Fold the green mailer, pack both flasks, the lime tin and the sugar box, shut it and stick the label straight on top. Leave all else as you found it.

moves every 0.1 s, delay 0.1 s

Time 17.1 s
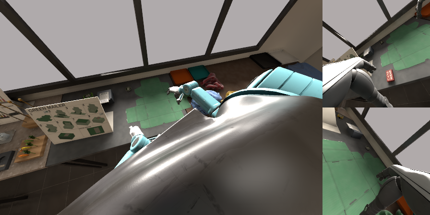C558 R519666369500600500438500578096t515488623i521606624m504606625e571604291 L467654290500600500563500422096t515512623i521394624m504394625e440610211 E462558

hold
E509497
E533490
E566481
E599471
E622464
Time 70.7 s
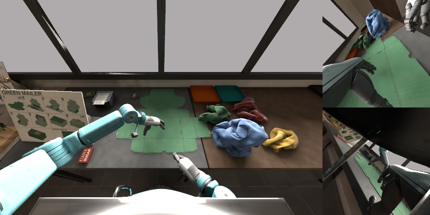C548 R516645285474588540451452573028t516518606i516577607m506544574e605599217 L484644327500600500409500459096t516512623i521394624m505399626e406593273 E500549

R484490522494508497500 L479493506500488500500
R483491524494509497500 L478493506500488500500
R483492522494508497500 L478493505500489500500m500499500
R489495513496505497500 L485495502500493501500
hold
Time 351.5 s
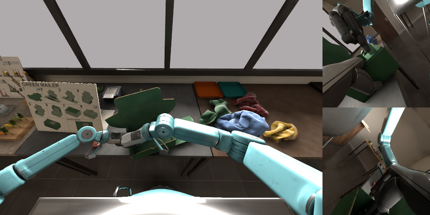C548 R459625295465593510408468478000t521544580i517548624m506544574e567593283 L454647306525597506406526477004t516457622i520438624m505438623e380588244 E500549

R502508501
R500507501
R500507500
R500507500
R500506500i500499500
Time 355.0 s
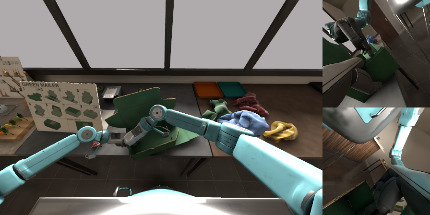C548 R460628296463593493429467438000t521544580i517547624m506544574e558588288 L455648306525597506406526477005t515458623i521438624m504438624e380588244 E500549

R501506499500496499500
Ri501497499 Lt500494498
Ri500498499
R501505499
R501501499i500497499
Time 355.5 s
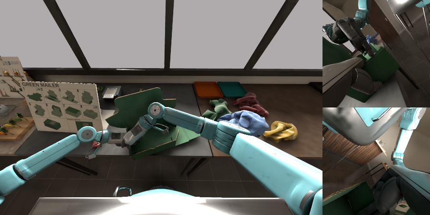C548 R460628296464593491432467435000t521544580i517547624m506544574e555587289 L455648306525597506406526477005t515458623i522438624m504438624e380588244 E500549

R502497499i500499500
R502496500i500498500 L500502499499500502500
R502496501i500501500 L500501499499500505500
Ri500502501 L501501500499500506500
L501501500499500506500
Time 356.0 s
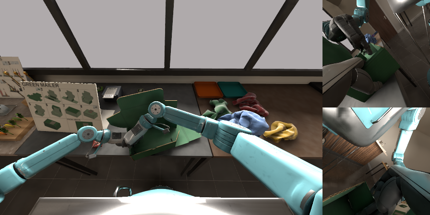C548 R461627296465593491432467435000t521544580i518546624m506544574e555587289 L455647306520598505405521476005t515458623i522438624m504438624e380588245 E500549

Ri500501500 L501501500498500506500
L500501501498500506500
hold
Ri500499500 L500501500
hold
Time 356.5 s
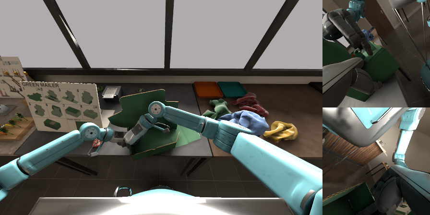C548 R461627296465593491432467435000t521544580i518547624m506544574e556587289 L454647306512599503404512476005t515458623i522438624m504438624e381587248 E500549

L500501500
Ri500501500 Lt501495498i499505499m500501500
Lt500498500i500502500m500501500
L501501500t500501500i500499500m500499500
Ri500499500 L502501500t500501500i500499500m500498500
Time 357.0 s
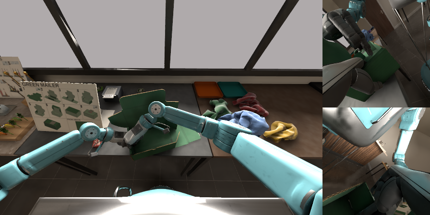C548 R461627296465593491432467435000t521544580i518547624m506544574e556587289 L455647306512599503404512476007t515459624i521437624m504437624e381587248 E500549

L503501501t500502500i500498500m500497500
Ri500499500 Lt500502500i500498500
Ri500501500
Lt500500499m500499500
hold
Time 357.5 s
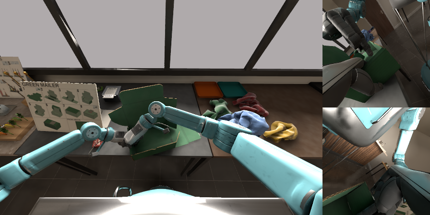C548 R461627296465593491432467435000t521544580i518546624m506544574e556587289 L455647306512599503404512476013t515462624i522434624m504434624e381588248 E500549

Lt500499499
R500502500i499502501
R499504500
R499506500
R499506500 Li501501499
R500505500
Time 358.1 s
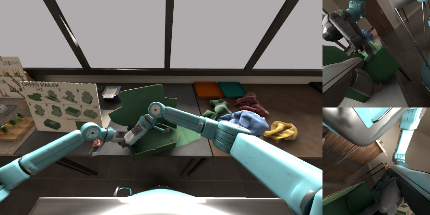C548 R460628296464593491432467434000t521544580i517547624m506544574e555587289 L455648306512599503404512476014t515462623i522434624m504434624e381588248 E500549

Lt500498500
hold
Ri500501500 Li499501500
hold
hold
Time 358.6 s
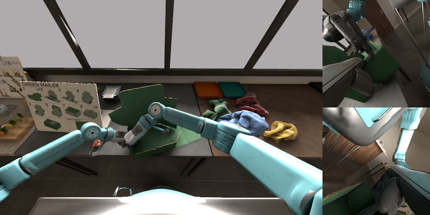C548 R460628296464593490432467435000t521544580i517547624m506544574e555587289 L455648306512599503404512476013t515462623i522434624m504434624e381588248 E500549

Ri499503501 Lt500504501i499495501m500503501
Ri499504501 L499500499
Li500496501m500499501
R500503499 Lt501490497i500506499m500501499
Ri500498500 L499500500t502479492i500515497m500505497
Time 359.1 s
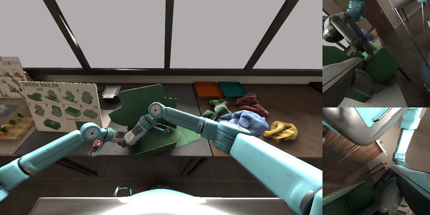C548 R460629296464593491432467435000t521544580i517550625m506544574e555587288 L455647306512599503404512476019t515465624i521429625m504434626e381588248 E500549

Lt503472488i499519495m500509496
Lt502479490i499513496
Lt502484493
Ri501497499 Lt501487494i500510497m500506498
Lt501490496i500508498m500505499
Lt501492496i500507498m500504499
L500498501t501494498i500505499m500503499
Ri500497499 Lt500496499i500503499m500502499
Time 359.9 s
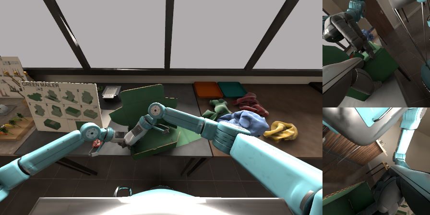C548 R460629296464593491432467435000t521544580i518548625m506544574e555587288 L455648306512599503404512476004t516456622i521436624m504437624e381588248 E500549

Lt500497499
L500499500t500497499
Lt500499500i500502500
Ri500498499 Lt499500500i500501500m500502500
R501498500 Lm500501500
R502495501
R503495501 Lt500501501i499500500
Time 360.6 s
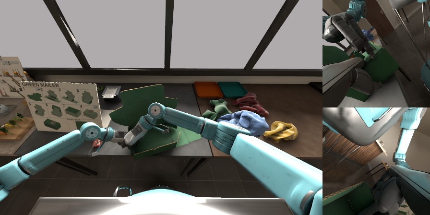C548 R460628296464593491432467434000t521544580i517548624m506544574e555587288 L455647306512599503404512476007t515458623i521435625m504436625e381588248 E500549

R503498500i500499500 Lt500502501i500499500
R502500500 Lt500502501m501500500
Ri500501501
Li500499500
Lm500501500
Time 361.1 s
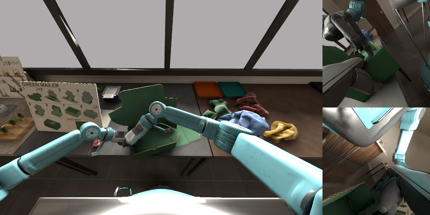C548 R461627296465593491432467435000t521544580i517546624m506544574e556587289 L455647306512599503404512476011t515461624i521434625m504436625e381587248 E500549

Lt500501500
R500501500
R500502500
R500503500
R500503501 Lt500498499
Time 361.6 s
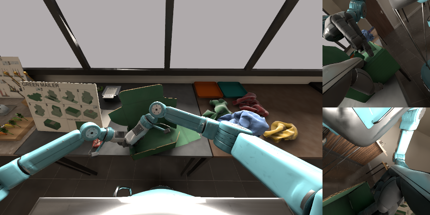C548 R461628296465593491432467434000t521544580i518546624m506544574e556587288 L455647306512599503404512476013t515462624i521434625m504436625e381587248 E500549

R500504501 Lt500497499i500501500
R500505500
R500507500i499502501 Lt500496499i500502500m500502499
R500508501 Li500502500
R500509501i499503501
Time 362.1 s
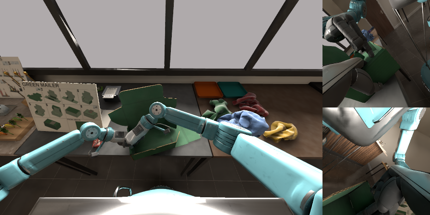C548 R461628296464593490432467435000t521544580i517547624m506544574e556588288 L455647306512599503404512476010t515461624i521435625m504436625e381588248 E500549

R500510501 Lt501497499
Lt501498500i500499500
R500510500 Lt500499500
Li500498500m500500501
Ri500497499
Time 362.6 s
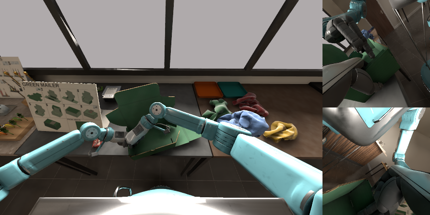C548 R461629297463593490432466435000t521544580i517551625m506544574e555588288 L455647306512599503404512476011t515462624i521435625m504437625e381588248 E500549

Lt500499499m500499500
Ri501496499 Lt500499500
Ri501495498 Lt500501500i500501501m500503500
Li500503500m500504500
Ri501494498 Li500504500m500504500
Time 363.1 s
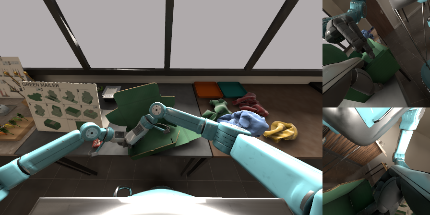C548 R461629297463592490432466435000t521544580i517551625m506544574e555588288 L455647306512599503404512476012t515463624i521434625m504437625e381588248 E500549

Li500505500m499500500
Li500504500
Ri501496499 Li500504500
Ri500498499 Lt501493498i500504499m501504499
Lt502484494i499510496m501507497
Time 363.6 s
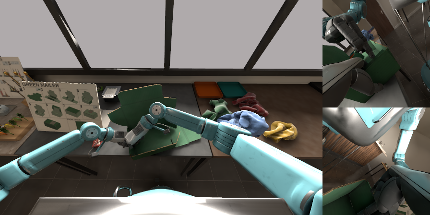C548 R461629296463593490432466435000t521544580i518546624m506544574e555588288 L455647306512599503404512476010t515463624i521438626m503438626e381588248 E500549

Lt503477490i499514494m501509496
Ri499502501 Lt503479491
hold
Ri499500500 Lt502481492
Ri500501500
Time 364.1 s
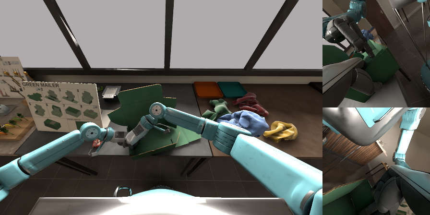C548 R461631296465593490432467435000t521544580i518545624m506544574e555588288 L455647306512599503404512476004t515460623i521441624m504441624e381587248 E500549

R500499500i500502501
R500493500e502494504
R500487501i500502501
R503484502i499502501
R506485503i499502501
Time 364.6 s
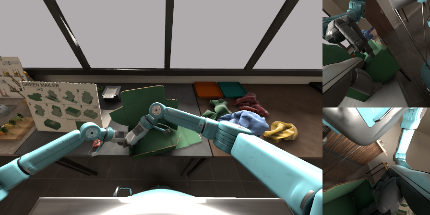C548 R461629297465593491432467435000t521544580i518546624m506544574e556587289 L455647306512599503404512476004t515460623i521441624m504441625e381588248 E500549

R508486503
R508488501
R505493500
R502497501
hold
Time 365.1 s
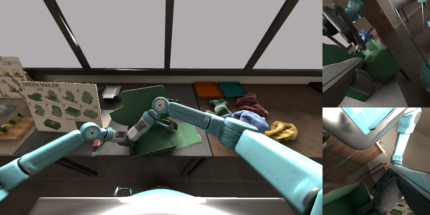C548 R465622298465593491432467435000t521544580i517548625m506544574e560585291 L455647306512599503404512476004t515460623i521441624m504441625e381588248 E500549

R500500500
hold
Rt500500508i499509502m500499504
Rt498493528i499527505m499501521
Rt496470542i501544502m498528544
Rt495451535i503542499m498555545
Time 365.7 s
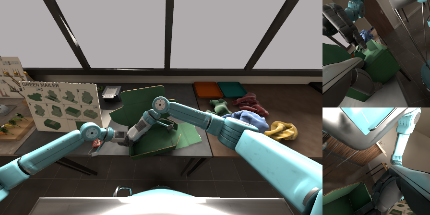C548 R465622298465593491432467435000t520542597i516565628m506543587e560585291 L455647306512599503404512476004t515460623i521441624m504441625e381588248 E500549

Rt496451517i505534495m499554529
Rt498470503i502519496m500535509
Rt499487499i502512497m500518501
Rt500495499m500509500
Rt500497499
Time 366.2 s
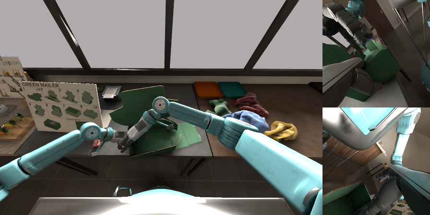C548 R465622298465593491432467435096t515490624i520603625m504603626e560585290 L455647306512599503404512476004t515460623i521441624m504441625e381588248 E500549

hold
R504500502500505499500
R510499504500512498500
R516499506499517497500
R517498506499518497500
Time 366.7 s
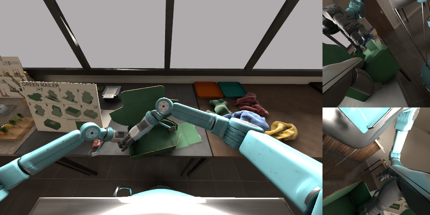C548 R468621299466594495422469445096t515488623i521605624m504606626e567585290 L455647306512599503404512476004t515460623i521441624m504441625e381588248 E500549

R516498506499518496500
R515498505499519496500e526494497
R516498505499519497500
R516497505499518497500
R516497505499518497500
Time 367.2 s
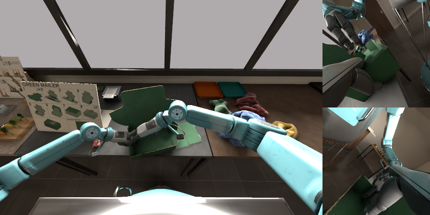C548 R476621302472596504408474472096t515487623i521605624m504606626e578583288 L455647306512599503404512476004t515460623i521441624m504441625e381588248 E500549

R516498505499518497500
R516498505499518497500
R516498505499519497500
R515498506499519497500
R516498507499518496500
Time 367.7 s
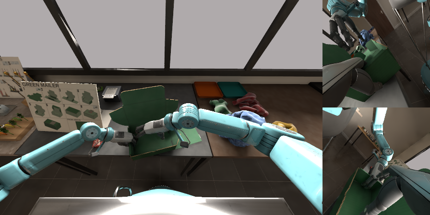C548 R485619305479597511402479505096t515487623i521605624m504606626e587583284 L455647306512599503404512476004t515460623i521441624m504441625e381588248 E500549

R516498508499518497500
R516500508498519498500
R515502508497519498500
R515504508497518498500
R515505508497518498500
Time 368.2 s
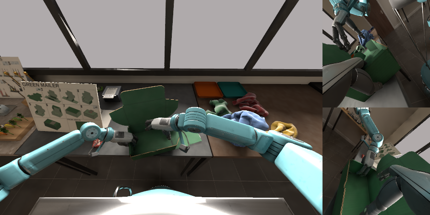C548 R494620310488599512410484541096t515487623i521605624m504606626e591587278 L455647306512599503404512476004t515460623i521441624m504441625e381588248 E500549

R516505509497518499500
R516505509497518499500
R516504509497519498500
R515504509496519498500
R514503510497518499500e499502498
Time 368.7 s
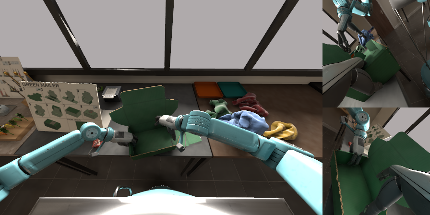C548 R502622314494599509427489568096t515487623i521605624m504606626e592590274 L455647306512599503404512476004t515460623i521441624m504441625e381588248 E500549

R515504510497518499500
R516504510497518498500
R516505509496518498500
R515504509496518499500
R515504509497518499500
